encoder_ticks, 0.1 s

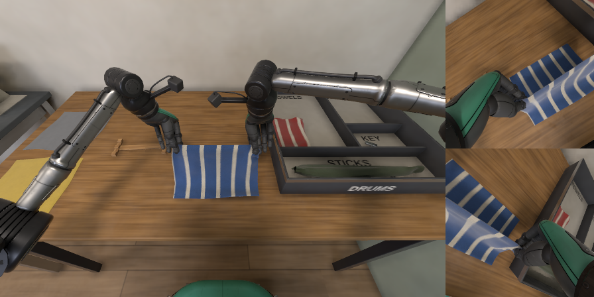R joints 95 34 -96 98 75 -87 64, 472 -97 139, -44 -14 -89, 90 -6 -43, 0, tips 15 46 123, 23 53 127, 3 48 126, -13 47 122, -28 49 110. L joints 44 32 -30 102 54 -100 40, 477 135 142, -44 -22 -87, -90 11 43, 0, tips 14 -43 124, 23 -51 126, 4 -49 126, -12 -47 121, -28 -49 109. Torso joints 282. Base. Head 0 43. Camera 120 0 535, 67 0 -74, 0 -100 0
3125,2431,951,3161,2903,1063,2777,0,15,46,123,23,53,127,3,48,126,-13,47,122,-28,49,110,2543,2414,1704,3209,2664,908,2498,0,14,-43,124,23,-51,126,4,-49,126,-12,-47,121,-28,-49,109,282,0,0,2048,2047,2536

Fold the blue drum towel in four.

3098,2394,952,3064,2917,1082,2725,0,18,64,115,19,37,120,5,41,122,-13,48,122,-28,50,110,2578,2382,1680,3107,2658,921,2454,1,18,-65,115,19,-35,120,5,-42,122,-12,-47,121,-28,-49,109,282,0,0,2048,2047,2536
